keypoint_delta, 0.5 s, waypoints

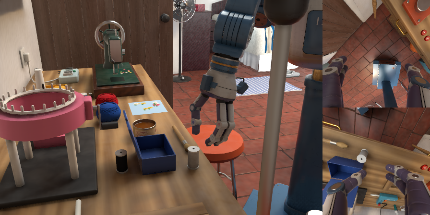R 95 309 610, -24 96 -12, 52 2 -86, 43, tips 0 -31 146, 12 29 147, -12 29 147. L 406 220 296, 0 100 0, -85 0 53, 126, tips 0 75 145, 12 -74 147, -12 -74 147. Camera 424, -1 37 93, 100 2 0

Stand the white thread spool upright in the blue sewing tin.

R494517544487494505475492488t500500500i500501500m500501500 L500500500500500499500500499
